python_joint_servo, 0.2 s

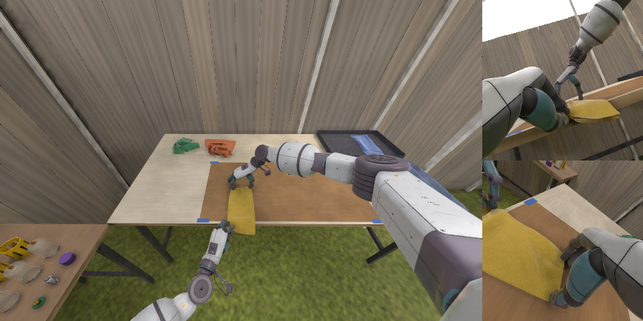R joints 77 26 -97 67 116 -48 -68, 709 -5 821, 0 1 -100, -4 100 1, 73, tips 23 12 153, 30 107 155, 6 103 155. L joints -7 31 -39 111 -97 -30 124, 464 49 814, 74 -34 -58, -62 0 -79, 0, tips 18 -48 153, 30 -62 155, 6 -64 154. Torso joints 563. Base. Head 0 42. Camera 118 0 1550, 74 0 -67, 0 -100 0
right.servo_j([1.347, 0.448, -1.690, 1.175, 2.017, -0.830, -1.190])
right.gripper.move(0.073)
right.move_thumb(0.023, 0.012, 0.153)
right.move_index(0.030, 0.107, 0.155)
right.move_middle(0.006, 0.103, 0.155)
left.servo_j([-0.127, 0.539, -0.676, 1.945, -1.687, -0.529, 2.164])
left.gripper.move(0.000)
left.move_thumb(0.018, -0.048, 0.153)
left.move_index(0.030, -0.062, 0.155)
left.move_middle(0.006, -0.064, 0.154)
torso.move(0.563)
base.move(0.000, 0.000, 0.000)
head.move(-0.001, 0.732)

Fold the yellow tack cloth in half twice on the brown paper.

right.servo_j([1.344, 0.445, -1.687, 1.164, 2.019, -0.832, -1.200])
right.gripper.move(0.077)
right.move_thumb(0.022, 0.008, 0.153)
right.move_index(0.030, 0.110, 0.155)
right.move_middle(0.006, 0.108, 0.155)
left.servo_j([-0.125, 0.538, -0.675, 1.945, -1.686, -0.528, 2.163])
left.move_thumb(0.024, -0.075, 0.143)
left.move_index(0.029, -0.044, 0.147)
left.move_middle(0.007, -0.057, 0.151)
head.move(-0.001, 0.731)
